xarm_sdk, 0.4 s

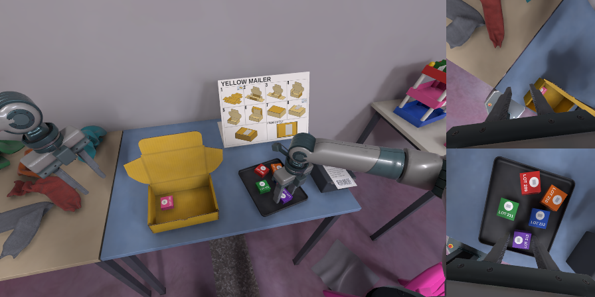R 504 -330 802, 0 1 -100, 30 -95 -1, 58. L 563 278 992, 0 -14 -99, 72 -69 10, 50. Base. Camera 134 -17 1513, 67 -15 -73, -21 -98 0
right.set_servo_cartesian([503.6, -330.1, 802.3, -179.7, -0.2, 17.3])
right.set_gripper_position(386)
left.set_servo_cartesian([563.0, 278.4, 992.1, 174.1, 5.6, 45.5])
left.set_gripper_position(330)
base.move(0.0, 0.0, 0.0)

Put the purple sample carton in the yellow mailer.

right.set_servo_cartesian([503.3, -329.7, 799.7, -179.7, -0.4, 17.3])
right.set_gripper_position(240)
left.set_servo_cartesian([563.2, 278.5, 991.8, 174.1, 5.6, 45.5])
base.move(0.1, 0.0, 0.0)
